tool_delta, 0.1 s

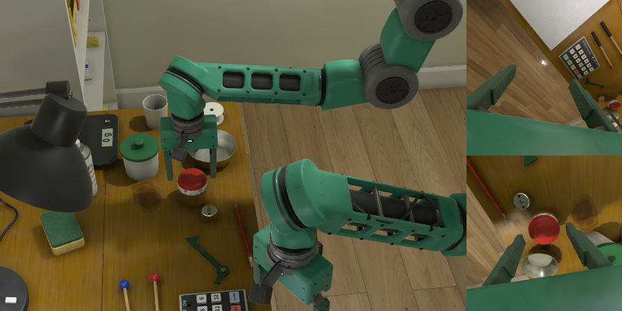R -99 1136 1148, 0 100 0, -100 0 -6, 78. L 71 952 675, 0 100 0, -65 0 76, 104. Base. Camera 1205, -1 69 73, 100 1 0

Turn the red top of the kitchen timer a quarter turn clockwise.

R500500518500500500473 L500500500 B500500500
